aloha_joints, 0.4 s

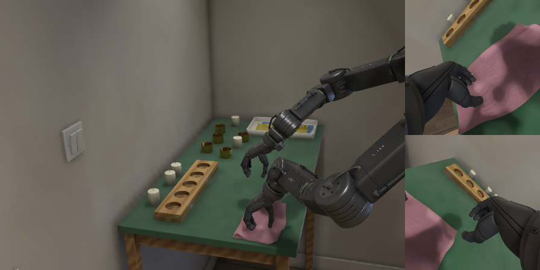R joints 66 31 -91 96 30 -68 79, 557 -81 107, 0 0 -100, 100 -1 0, 36, tips 13 15 104, 18 64 105, 3 64 105, -10 65 102, -23 66 92. L joints 44 27 -75 91 22 -69 67, 505 71 17, -14 0 -99, -99 1 14, 36, tips 12 -15 105, 18 -63 105, 3 -64 106, -10 -65 102, -23 -66 92. Torso joints 865. Base. Camera 272 1240 749, 31 -89 -35, -95 -31 -5
[0.763, 0.472, -1.312, 1.587, 0.390, -1.211, 1.177, 0.45, 0.012, -0.015, 0.105, 0.018, -0.063, 0.105, 0.003, -0.064, 0.106, -0.010, -0.065, 0.102, -0.023, -0.066, 0.092, 1.149, 0.546, -1.590, 1.684, 0.531, -1.190, 1.377, 0.45, 0.013, 0.015, 0.104, 0.018, 0.064, 0.105, 0.003, 0.064, 0.105, -0.010, 0.065, 0.102, -0.023, 0.066, 0.092, 0.865, 0.000, 0.000, 0.000]

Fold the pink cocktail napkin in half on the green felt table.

[0.763, 0.466, -1.311, 1.567, 0.392, -1.199, 1.170, 0.45, 0.012, -0.015, 0.105, 0.018, -0.064, 0.105, 0.003, -0.064, 0.106, -0.010, -0.065, 0.102, -0.023, -0.066, 0.092, 1.149, 0.545, -1.590, 1.682, 0.532, -1.189, 1.376, 0.45, 0.013, 0.015, 0.104, 0.018, 0.064, 0.105, 0.003, 0.063, 0.105, -0.010, 0.065, 0.102, -0.023, 0.066, 0.092, 0.865, 0.000, 0.000, 0.000]
